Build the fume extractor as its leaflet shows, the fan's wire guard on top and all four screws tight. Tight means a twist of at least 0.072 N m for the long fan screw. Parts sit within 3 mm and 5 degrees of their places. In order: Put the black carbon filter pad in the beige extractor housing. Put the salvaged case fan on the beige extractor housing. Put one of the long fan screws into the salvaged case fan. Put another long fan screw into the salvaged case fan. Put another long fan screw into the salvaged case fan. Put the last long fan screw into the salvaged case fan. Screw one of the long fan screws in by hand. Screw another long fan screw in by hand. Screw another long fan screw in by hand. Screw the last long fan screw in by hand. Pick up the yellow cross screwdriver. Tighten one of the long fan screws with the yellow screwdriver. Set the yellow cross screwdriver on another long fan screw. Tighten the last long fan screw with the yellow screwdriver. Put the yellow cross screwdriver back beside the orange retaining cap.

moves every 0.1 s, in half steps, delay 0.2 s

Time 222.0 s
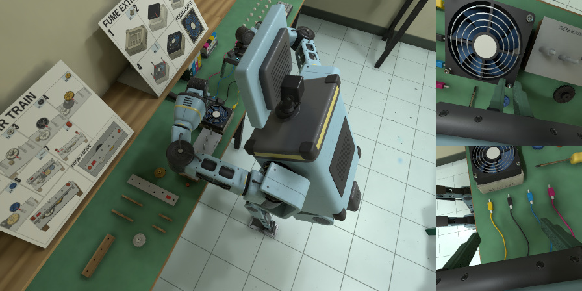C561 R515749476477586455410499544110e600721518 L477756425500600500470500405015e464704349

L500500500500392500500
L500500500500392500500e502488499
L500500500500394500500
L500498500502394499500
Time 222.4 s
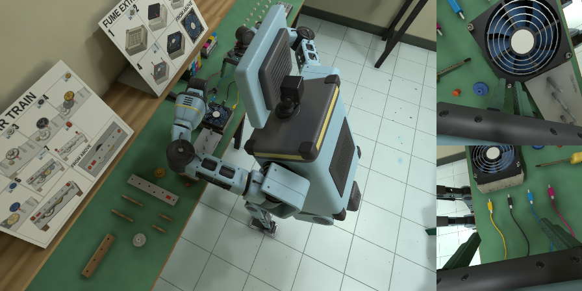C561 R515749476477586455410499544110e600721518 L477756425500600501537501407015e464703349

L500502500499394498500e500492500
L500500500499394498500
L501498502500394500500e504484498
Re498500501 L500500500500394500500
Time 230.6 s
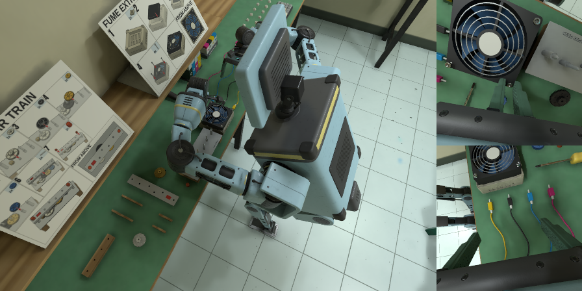C561 R515749476477586455410499544110e600720518 L477755425500600500480500402015e464704349

L500502500499394498500e501494502
L500500500500392500500
L500500500500392500500e502488499
L500498500500394500500
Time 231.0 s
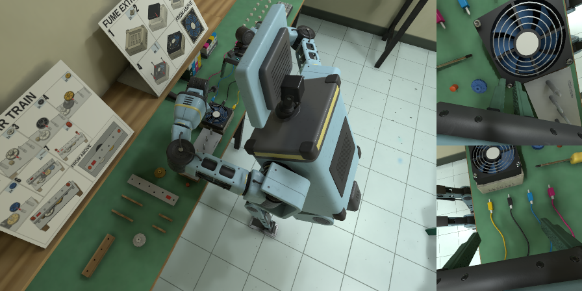C561 R515749476477586455410499544110e600720518 L477755425500600500555500416015e464702349

L500500500499394498500
L500502500501394497500e502490499
L500500500502394499500
L499498498500394500500
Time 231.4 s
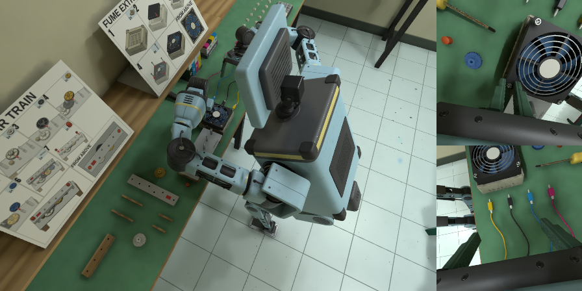C561 R515749476477586455410499544110e600720518 L477755425500600500598500480015e465700349

L502500499500394500500e504486503
L500500500500394500500
L500500500500394500500e504484498
L500500500500394500500
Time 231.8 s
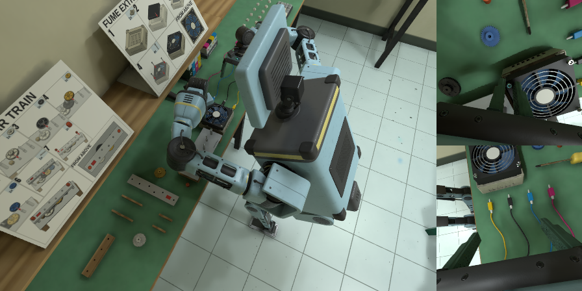C561 R515749476477586455410499544110e600720518 L477755425500600500583500555015e465698349

L500500500500394500500
L500500500502394499500e504482500
L500500500502392499500
L500500500500392500500
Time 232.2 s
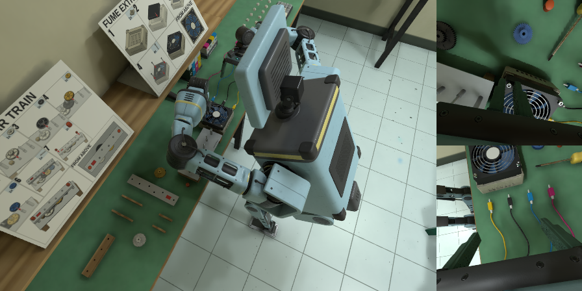C561 R515749476477586455410499544110e600720518 L477755425499600500529500596015e466695349

L500500500500394500500e505484502
L500500500502406499500
L500498500502426499500
L500500500500454500500
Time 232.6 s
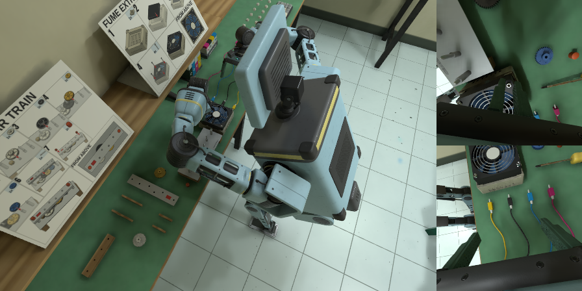C561 R515749476477586455410499544110e600720518 L477755425499600500444500583015e467691349

L500500500500480500500
hold
hold
hold
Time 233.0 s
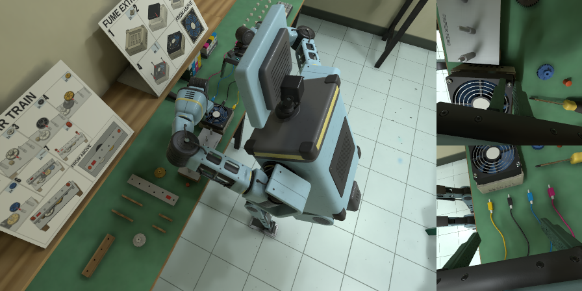C561 R515749476477586455410499544110e600720518 L477755425500600501418499557015e467690349

hold
hold
L500502500
hold
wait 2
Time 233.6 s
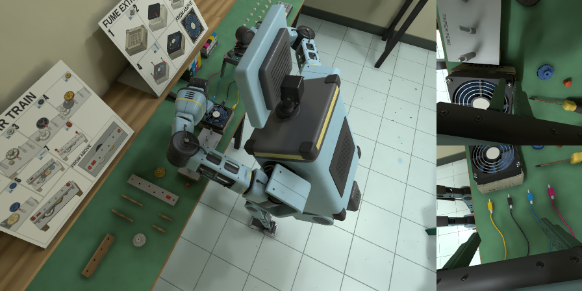C561 R515749476477586455410499544110e600720518 L477755425500600501418499557015e467690349

L500500500500500500497
hold
L500500500500500500497
hold
L500500500500500500497
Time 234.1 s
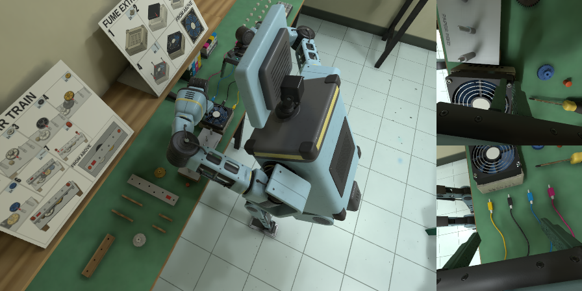C561 R515749476477586455410499544110e600720518 L477756425500600501418499557009e467690349

hold
L498500501500512500500e503496505
L498500501500532500500
L498500501500558500500
